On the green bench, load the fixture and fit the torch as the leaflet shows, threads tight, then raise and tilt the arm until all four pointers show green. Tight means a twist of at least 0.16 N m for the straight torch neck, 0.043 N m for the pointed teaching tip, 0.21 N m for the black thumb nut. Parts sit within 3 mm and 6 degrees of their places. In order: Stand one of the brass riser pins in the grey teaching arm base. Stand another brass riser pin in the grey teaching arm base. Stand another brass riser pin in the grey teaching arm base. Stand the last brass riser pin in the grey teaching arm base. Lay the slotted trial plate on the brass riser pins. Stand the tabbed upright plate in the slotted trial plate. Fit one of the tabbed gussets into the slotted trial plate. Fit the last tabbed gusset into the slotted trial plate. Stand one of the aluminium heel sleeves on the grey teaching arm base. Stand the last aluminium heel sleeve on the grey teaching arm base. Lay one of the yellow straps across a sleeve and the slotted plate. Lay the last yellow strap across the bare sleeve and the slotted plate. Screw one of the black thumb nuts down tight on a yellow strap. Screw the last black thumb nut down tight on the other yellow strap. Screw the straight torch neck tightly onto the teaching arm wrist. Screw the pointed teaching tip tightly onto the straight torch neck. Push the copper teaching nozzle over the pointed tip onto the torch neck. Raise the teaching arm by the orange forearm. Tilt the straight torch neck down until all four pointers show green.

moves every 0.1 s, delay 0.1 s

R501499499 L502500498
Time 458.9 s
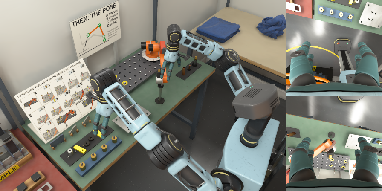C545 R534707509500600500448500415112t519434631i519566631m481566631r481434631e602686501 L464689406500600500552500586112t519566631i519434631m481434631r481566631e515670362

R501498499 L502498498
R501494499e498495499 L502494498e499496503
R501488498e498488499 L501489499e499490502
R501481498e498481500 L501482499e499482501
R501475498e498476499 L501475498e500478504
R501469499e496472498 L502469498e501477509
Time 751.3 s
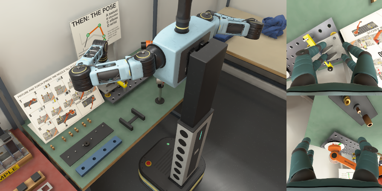C545 R577734621450587506488500401112t519434631i519566631m481566631r481434631e647675555 L442737526499600502408500460038t518527631i519473631m481473631r481527631e432672453

L501504421498459499500
L496506422498457499500
L489507423499454499500
L485509424499453499500e557487444
L480511427499452499500e556489455
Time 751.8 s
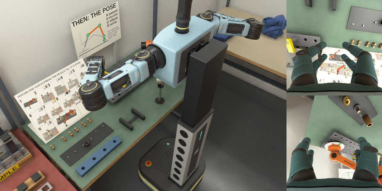C545 R577734620450587506488500401112t519434631i519566631m481566631r481434631e647675555 L440739494500600501448501415038t518527631i519473631m481473631r481527631e449668422

L476512430499452499500e551491466
L474512432499452500500e546492474
L473512433499452500500e539492481
L472512433499453500500e533495486
L472512434499453500500e526497490
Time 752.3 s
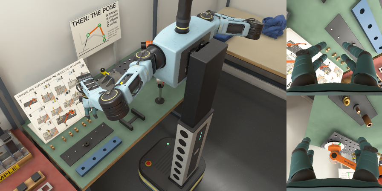C545 R577734620450587506488500401112t519434631i519566631m481566631r481434631e647675555 L430744465500600501516501401038t518527631i519473631m481473631r481527631e471663407

L472514435499453500500e518500494
L475517439499456500500e510502497
L481526454499467500500e500503500
L488534471499479501500e492505502
L494537487499490501500
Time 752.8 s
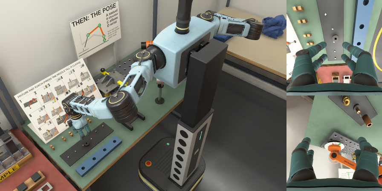C545 R577734620450587506488500401112t519434631i519566631m481566631r481434631e647675555 L419752440501600501570500428038t518527631i519473631m481473631r481527631e478663404

L497533496
L499522500
hold
L501503501
hold
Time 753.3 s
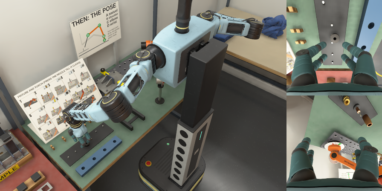C545 R577734620450587506488500401112t519434631i519566631m481566631r481434631e647674555 L418763438500600500574500432038t518527631i519473631m481473631r481527631e473665406

hold
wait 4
L500500502
hold
hold
L500500501
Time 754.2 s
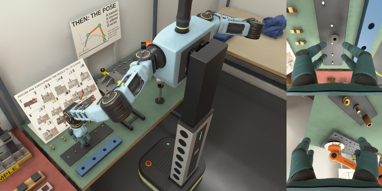C545 R577734620450587506488500401112t519434631i519566631m481566631r481434631e647674555 L418763438500600500574500432038t518527631i519473631m481473631r481527631e473665406

hold
hold
L501511500
L501522499499499500500
L501530499
L501529499
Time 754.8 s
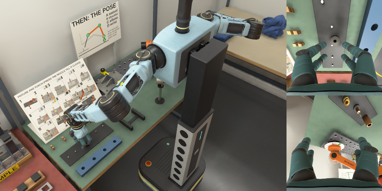C545 R577734620450587506488500401112t519434631i519566631m481566631r481434631e647674555 L419767438500600500574500433038t518527631i519473631m481473631r481527631e471665407

L501519499
L501509500
hold
hold
hold
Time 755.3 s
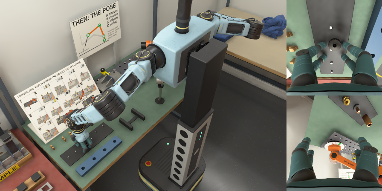C545 R577734620450587506488500401112t519434631i519566631m481566631r481434631e647674555 L419774438500600500574500433038t518527631i519473631m481473631r481527631e466666409

L500500500
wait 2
Lt500489500i500511500m500512500r500488500
hold
Lt500496500i500503500m500503500r500497500
Lt500495497i500511496m500510496r500490496
Lt500485493i500526488m500522489r500478489
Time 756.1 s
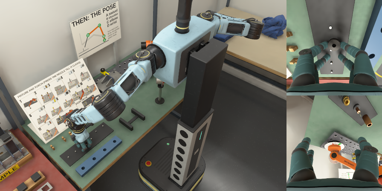C545 R577734620450587506488500401112t519434631i519566631m481566631r481434631e647674555 L419774438500600500574500433026t518521632i519478632m481482631r481518631e466666409

Lt500476488i500537479m500534480r500466480
Li500535480m500527483r500473483
L500497501t500475489i500538479m500521487r500479487
L500484501e512500494
L502469503500499500500
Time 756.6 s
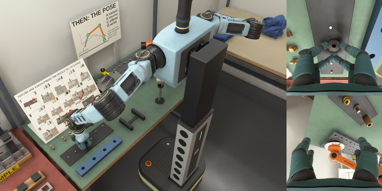C545 R577734620450587506488500401112t519434631i519566631m481566631r481434631e647674555 L419774438500600500574500433022t518518629i519480630m481495625r481505625e466666409

L509461517500492500500
L519462534500485500500
L527471551500477500500
L531479560500473499500e495503502
L533485565501471499500
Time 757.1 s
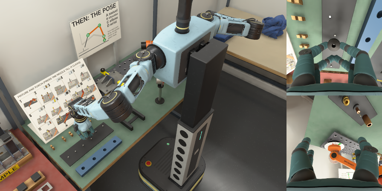C545 R577734620450587506488500401112t519434631i519566631m481566631r481434631e647675555 L423760447499600499583500444022t518518629i519480631m481495626r481505626e473664406

L534487566501471499500
L535488566501471500500
L535488565500471500500
L535488565501471500500t500477490i500539477
L535488566501471499500
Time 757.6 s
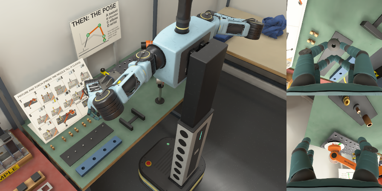C545 R577734620451587506488500401112t519434631i519566631m481566631r481434631e647675555 L438754474500600499599500483022t518518629i519480631m481495626r481505626e463667411

L535488565501470499500
L535488565501470499500
L535487565501470500500e451505565
L535487565501471500500e455501573
L534487564500471500500
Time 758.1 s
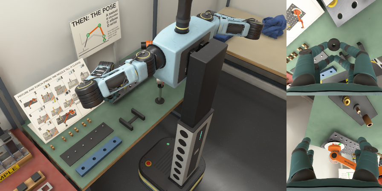C545 R577734620451587506488500401112t519434631i519566631m481566631r481434631e647675555 L452749502500600499596500526022t518518629i519480631m481495626r481505626e442671431

L534488564500471500500
L534489562501471499500
L532491558501473499500
L525501543501480499500
L515511526501487500500e502523529
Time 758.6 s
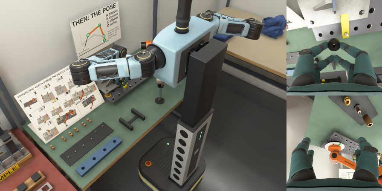C545 R577734621451587506488500401112t519434631i519566631m481566631r481434631e647675555 L466745529500600499577501563022t518518629i519480631m481495626r481505626e430672465

L507513511e503524509
Le503519499
hold
hold
hold
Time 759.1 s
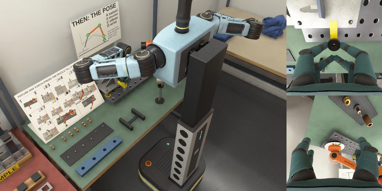C545 R577734621451587506488500401112t519434631i519566631m481566631r481434631e647675555 L470748536500600499570500572022t518518629i519480631m481495626r481505626e431679473

L500500499
hold
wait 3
L500499498
L500499497
hold
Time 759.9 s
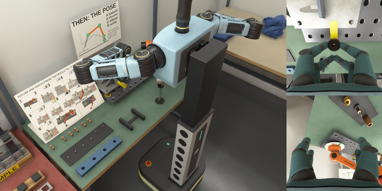C545 R577734621450587506488500401112t519434631i519566631m481566631r481434631e647675555 L470748536500600500570500572022t518518629i519480631m481495626r481505626e431679472

hold
hold
L501500498
L502502498e501506499
L502504498499500501500e503513501
L503506498e505519501
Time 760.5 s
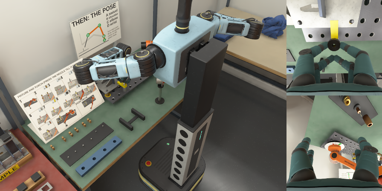C545 R577734621450587506488500401112t519434631i519566631m481566631r481434631e647675555 L470748536500600500570500572022t518518629i519480631m481495626r481505626e431679472

L503506498498500502500e505519502
L502505498e504514501
L501503499
L501503499
L501505499
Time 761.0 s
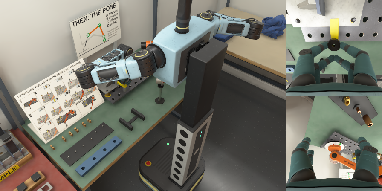C545 R577734621450587506488500401112t519434631i519566631m481566631r481434631e647675555 L471750535498600497570503572022t518518629i519480631m481495626r481505626e433686472

L501506498
L500507498
L500507498
L500507498
L500507498
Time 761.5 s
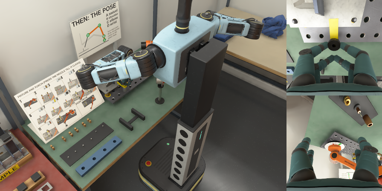C545 R577734621450587506488500401112t519434631i519566631m481566631r481434631e647675555 L471753536498600497570503572022t518518630i519480631m481495626r481505626e433687472

L500507498
hold
L500499498
hold
Lt500477491i499539476
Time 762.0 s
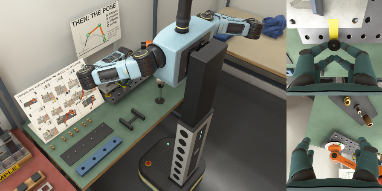C545 R577734621450587506488500401112t519434631i519566631m481566631r481434631e647675555 L471755536498600498570503572022t518519630i519481631m481495626r481505626e434688472

hold
L501499498
hold
L501500498500502500500
L498500496500521500500
L495501493500544500500
L492501493500562500500e496488493
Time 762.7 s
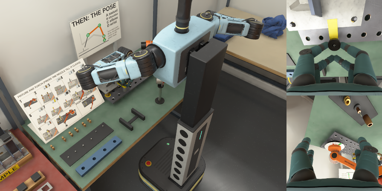C545 R577734621450587506488500401112t519434631i519566631m481566631r481434631e647675555 L471755535498600498578503563022t518519630i519481631m481495626r481505626e433687472

L490501494500570500500e496486494
L490501496500572500500e496485495
L490501499500572501500e496486496
L490501501500572501500e497487498
L491501503500572500500e497488499
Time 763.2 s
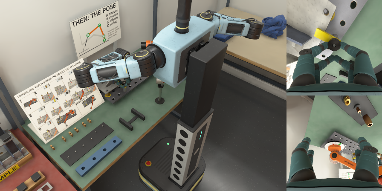C545 R577734621451587506488500401112t519434631i519566631m481566631r481434631e647675555 L466755534497600501594503467022t518519630i519481631m481495626r481505626e432682469

L493500505500573500500e498489503
L494501507500573500500e498490505
L496501508500573501500e498490508
L498500509500573501500
L501500509500572501500
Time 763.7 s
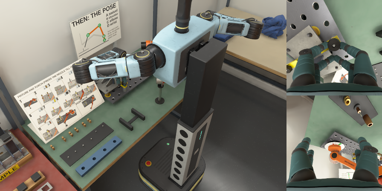C545 R577734621451587506488500401112t519434631i519566631m481566631r481434631e647675555 L463755538499600504517504402022t518518630i519480631m481495626r481505626e431677470

L503501509500572500500
L506501508500572500500e500493516
L508501507500573500500i499538476e500491517
L510500505501573500500
L511500503501573500500
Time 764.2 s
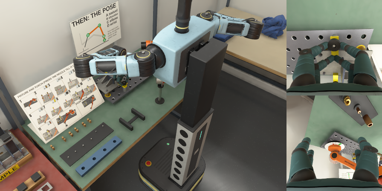C545 R577734621451587506488500401112t519434631i519566631m481566631r481434631e647675555 L464755543502600502423503437022t518519630i519481631m481495626r481505626e431674476

L512501500501573500500
L512501498500572500500
L512501496500572501500e502494514
L511501494500572500500e501492511
L510500491500572500500e501491509
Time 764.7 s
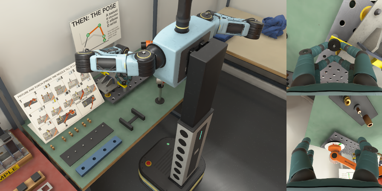C545 R577734621450587506488500401112t519434631i519566631m481566631r481434631e647675555 L469755543503600499407503537022t518519630i519481630m481495626r481505626e431672482

L509500490500572500500t501477490i499537477e501492507
L507501488500572500500e501491506
L505501487500570500500
L503500490500551500500
L501500493500528500500
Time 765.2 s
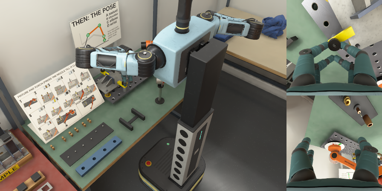C545 R577734621450587506488500401112t519434631i519566631m481566631r481434631e647675555 L472755540501600497485503599022t519519630i519481630m481495626r481505626e432668485

hold
hold
hold
hold
L500501498499499499500t500486495i499523489m500512493r500488493
L500501498499498499500t500499500i500502500m500501500r500499500
